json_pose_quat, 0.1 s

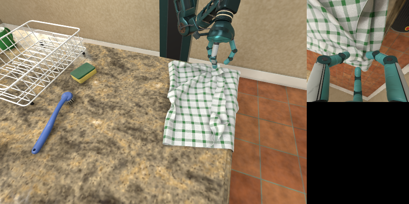R 381 299 57, 18 18 -97, -95 27 -13, 48, tips 0 -32 153, 28 16 152, -28 16 152. Camera 988 247 498, -57 -24 -79, -34 94 -4
{"arm": {"position": [0.381, 0.299, 0.057], "rotation": [0.129, -0.604, 0.786, 0.018], "gripper": 0.048, "thumb": [0.000, -0.032, 0.153], "index": [0.028, 0.016, 0.152], "middle": [-0.028, 0.016, 0.152]}}

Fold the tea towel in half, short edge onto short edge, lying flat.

{"arm": {"position": [0.410, 0.280, 0.083], "rotation": [0.116, -0.573, 0.811, 0.014], "gripper": 0.070, "thumb": [0.000, -0.046, 0.153], "index": [0.039, 0.023, 0.152], "middle": [-0.039, 0.023, 0.152]}}
